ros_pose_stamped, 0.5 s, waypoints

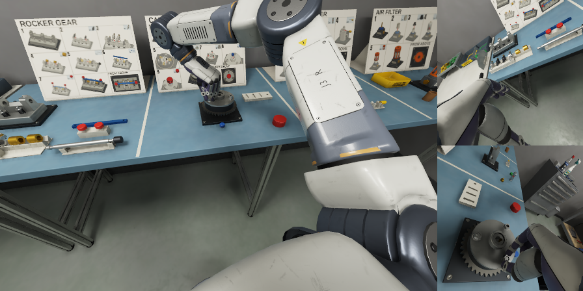R 591 -283 82, 1 0 -100, -69 -73 -1, 2, tips 15 34 124, 16 58 126, 6 45 63, -10 43 56, -22 42 51. L 400 400 164, 0 0 -100, -100 0 0, 96, tips 15 12 123, 21 -106 124, 4 -106 125, -13 -107 122, -28 -104 102. Base. Head -31 46. Camera 120 -41 384, 60 -35 -72, -51 -86 0
right_pose: {position: {x: 0.5909, y: -0.2828, z: 0.0822}, orientation: {x: -0.929, y: 0.370, z: -0.003, w: 0.002}}
right_gripper: {position: 0.0024}
right_thumb: {thumb_x: 0.0149, thumb_y: 0.0343, thumb_z: 0.1243}
right_index: {index_x: 0.0160, index_y: 0.0579, index_z: 0.1255}
right_middle: {middle_x: 0.0064, middle_y: 0.0454, middle_z: 0.0630}
right_ring: {ring_x: -0.0103, ring_y: 0.0428, ring_z: 0.0559}
right_little: {little_x: -0.0220, little_y: 0.0418, little_z: 0.0508}
left_pose: {position: {x: 0.3996, y: 0.4002, z: 0.1641}, orientation: {x: 0.708, y: -0.707, z: 0.000, w: 0.001}}
left_gripper: {position: 0.0960}
left_thumb: {thumb_x: 0.0151, thumb_y: 0.0120, thumb_z: 0.1231}
left_index: {index_x: 0.0211, index_y: -0.1057, index_z: 0.1242}
left_middle: {middle_x: 0.0040, middle_y: -0.1062, middle_z: 0.1253}
left_ring: {ring_x: -0.0125, ring_y: -0.1069, ring_z: 0.1215}
left_little: {little_x: -0.0281, little_y: -0.1044, little_z: 0.1022}
base: {forward: 0.0000, left: 0.0000, turn_left: 0.000}
head: {pan: -0.532, tilt: 0.801}

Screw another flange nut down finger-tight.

right_pose: {position: {x: 0.5909, y: -0.2828, z: 0.0822}, orientation: {x: -0.999, y: -0.037, z: -0.001, w: 0.002}}
right_gripper: {position: 0.0093}
right_thumb: {thumb_x: 0.0150, thumb_y: 0.0295, thumb_z: 0.1244}
right_index: {index_x: 0.0159, index_y: 0.0625, index_z: 0.1256}
right_middle: {middle_x: 0.0063, middle_y: 0.0454, middle_z: 0.0629}
right_ring: {ring_x: -0.0107, ring_y: 0.0423, ring_z: 0.0562}
right_little: {little_x: -0.0213, little_y: 0.0411, little_z: 0.0509}
left_pose: {position: {x: 0.3993, y: 0.3998, z: 0.1649}, orientation: {x: 0.707, y: -0.707, z: 0.000, w: 0.001}}
head: {pan: -0.525, tilt: 0.802}
